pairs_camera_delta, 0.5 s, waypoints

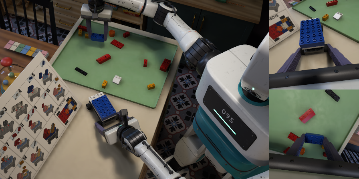R -173 -252 1436, -6 57 82, -99 -15 2, 63. L -107 128 1248, -43 -17 89, 86 -39 34, 89. Base. Camera 1110, 5 -58 -81

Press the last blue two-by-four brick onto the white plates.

R: position x=+9 y=+96 z=-80 rotation rx=-0.2 ry=-7.5 rz=-11.5 grip=-10 | L: position x=+0 y=-1 z=+0 rotation rx=-0.1 ry=-0.1 rz=-0.2 grip=-10 | base forward=-1 left=+0 turn_left=+0.0
